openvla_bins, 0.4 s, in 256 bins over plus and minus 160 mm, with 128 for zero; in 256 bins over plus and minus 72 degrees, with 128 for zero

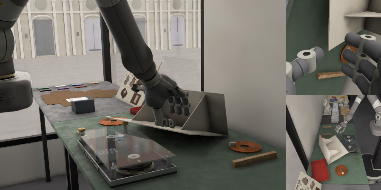R 107 71 1107, 45 64 62, 47 -76 45, 32, tips 0 -29 176, 30 27 178, 0 26 178, -30 27 178. Base. Camera 1292, -4 -98 -19

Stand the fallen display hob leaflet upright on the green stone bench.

128 128 128 128 128 128 54 128 128 128 128 128 128 128 128 128 128 128 128 140 128 129
